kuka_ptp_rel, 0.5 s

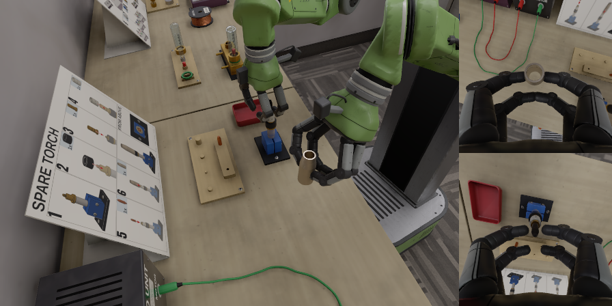R joints -20 13 62 39 118 150 51, 554 -23 143, 0 0 -100, 4 100 0, 17, tips 18 -17 131, 18 17 131, -18 16 130, -18 -16 131. L joints 0 -23 82 64 145 108 -124, 596 205 195, 56 1 -83, 2 -100 0, 20, tips 19 17 131, 18 -20 131, -18 -5 131, -18 5 131. Torso joints 746. Base. Camera 828 455 640, -22 -62 -75, -88 46 -12

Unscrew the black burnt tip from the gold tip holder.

R: PTP_REL {A1 1.27, A2 -5.07, A3 5.00, A4 0.31, A5 -0.63, A6 1.08, A7 60.62}
R: GRIP(17.8)
L: PTP_REL {A1 0.00, A2 1.19, A3 -2.61, A4 2.11, A5 -0.48, A6 0.97, A7 -0.48}
L: GRIP(5.3)
L: SET_index({index_x 1.0, index_y 0.0, index_z 0.0})
SET_torso({t1 2.0})
